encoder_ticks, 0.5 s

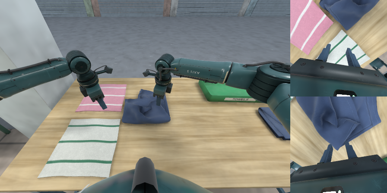R joints 89 21 -96 79 -95 81 -11, 539 -76 938, 9 0 -100, 93 -35 8, 40. L joints 84 48 -83 102 84 -85 -6, 488 196 973, 12 -9 -99, -87 -49 -6, 50. Torso joints 412. Base. Head 0 42. Camera 113 0 1347, 74 0 -67, 0 -100 0
3055,2282,960,2945,972,2969,1927,40,3002,2592,1099,3211,3004,1083,1975,50,412,0,0,2048,2047,2526

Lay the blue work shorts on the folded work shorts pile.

3042,2317,944,3009,946,2943,1876,54,2994,2511,1048,3178,2953,1105,1894,60,413,0,0,2048,2047,2527
